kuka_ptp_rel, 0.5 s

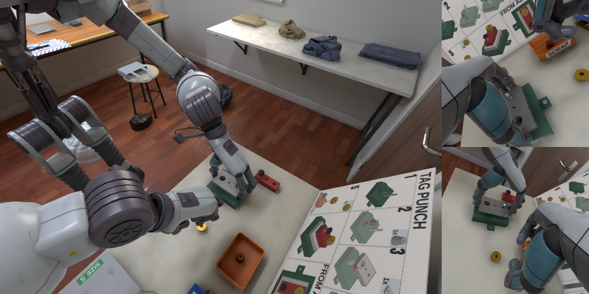R joints 69 54 -69 114 66 -54 5, 621 -124 103, 0 0 -100, 61 79 0, 18, tips 24 31 133, 25 85 135, 9 54 93. L joints 44 29 -45 115 20 -83 40, 637 48 52, 0 -1 -100, -98 20 0, 89, tips 21 -3 153, 30 -112 155, 5 -113 154. Torso joints 537. Base. Camera 750 -295 607, -26 62 -74, 91 42 3

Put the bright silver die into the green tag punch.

R: GRIP(18.4)
L: PTP_REL {A1 -0.12, A2 0.62, A3 0.11, A4 0.14, A5 1.17, A6 1.48, A7 -1.38}
L: GRIP(74.0)
